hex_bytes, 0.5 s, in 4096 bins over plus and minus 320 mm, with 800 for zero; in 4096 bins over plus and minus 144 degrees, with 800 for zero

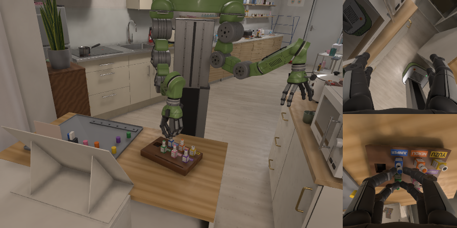R 16 567 953, -4 99 -12, 87 -2 -50, 9, tips 19 -12 146, 18 13 146, -18 6 146, -18 -6 146. L 638 419 1071, 14 98 -15, -91 6 -41, 126, tips 18 74 147, 18 -74 147, -18 -74 147, -18 74 147. Base. Camera 672, 2 43 90, 100 -4 0

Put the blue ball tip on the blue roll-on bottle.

7F77F48428017F57FFFFF8007F98038007F67F9800800800800800800800800800800800800000800800800800800800800800800800800800800800800
